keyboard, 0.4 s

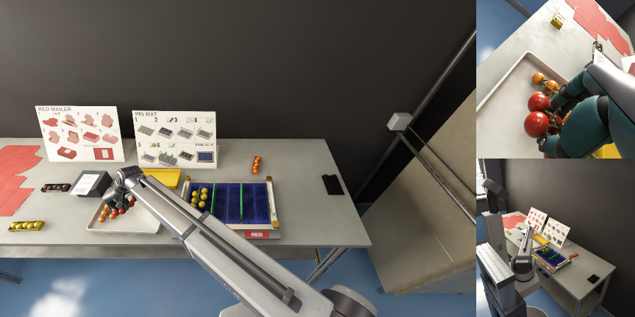R -494 760 451, 0 100 0, -100 0 9, 21, tips 16 24 121, 24 59 122, 7 60 123, -8 29 67, -17 31 59. Base. Head 1 46. Camera 832, 0 72 70, 100 0 0

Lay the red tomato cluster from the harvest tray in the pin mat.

> d20 r52 w1 x15
